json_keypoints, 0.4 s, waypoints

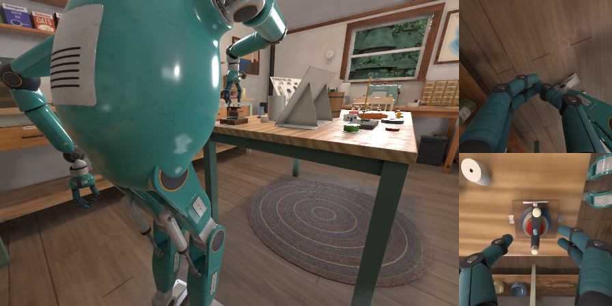R 533 39 907, 1 0 -100, -99 17 -1, 74, tips 0 -46 146, 12 44 147, -12 45 147. L -79 449 479, 1 0 -100, 81 -59 1, 0, tips 0 4 145, 12 -3 146, -12 -3 146. Base. Camera -418 -471 936, 83 47 -29, 49 -87 -2
{"right": {"points": [531.5, 38.7, 1027.4, 578.7, 30.8, 907.9, 486.5, 46.5, 907.0], "thumb": [0.0, -46.1, 145.6], "index": [11.5, 44.2, 147.2], "middle": [-11.5, 44.7, 146.9]}, "left": {"points": [-80.6, 448.8, 598.9, -71.1, 442.7, 479.0, -87.3, 454.5, 478.8], "thumb": [0.0, 4.3, 144.6], "index": [11.5, -2.6, 146.3], "middle": [-11.5, -2.6, 146.3]}, "base": [0.0, 0.0, 0.000]}

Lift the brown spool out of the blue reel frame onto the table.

{"right": {"points": [531.5, 39.3, 961.5, 578.9, 31.5, 841.9, 486.3, 47.3, 841.1], "thumb": [0.0, -46.4, 145.6], "index": [11.5, 44.0, 147.2], "middle": [-11.5, 45.1, 147.0]}, "left": {"points": [-80.5, 448.8, 598.9, -71.1, 442.7, 479.0, -87.2, 454.5, 478.8], "thumb": [0.0, -1.8, 141.7], "index": [11.5, 2.7, 144.0], "middle": [-11.5, 2.7, 144.0]}}
